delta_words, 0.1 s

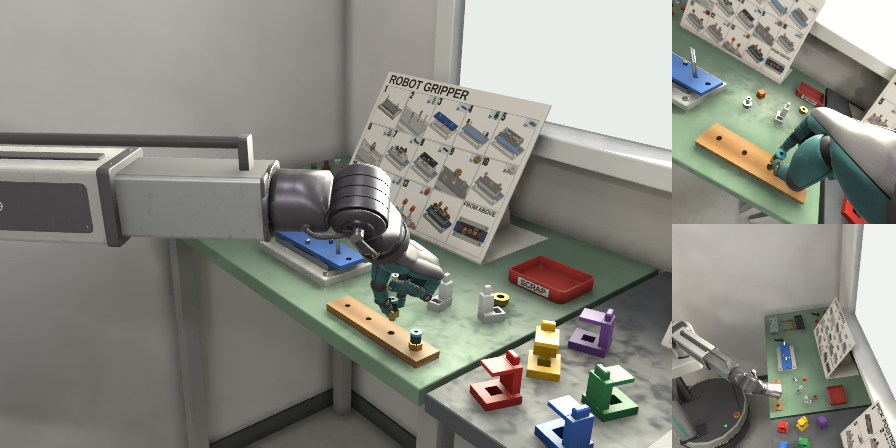R 81 468 856, -13 98 17, 79 0 61, 0, tips 15 37 121, 16 61 122, 7 32 71, -8 28 65, -17 30 56. Base. Camera 529, 0 38 93, 100 0 0

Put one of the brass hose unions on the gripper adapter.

R up 4t502514494i503486496m500500500r500500499l501500501
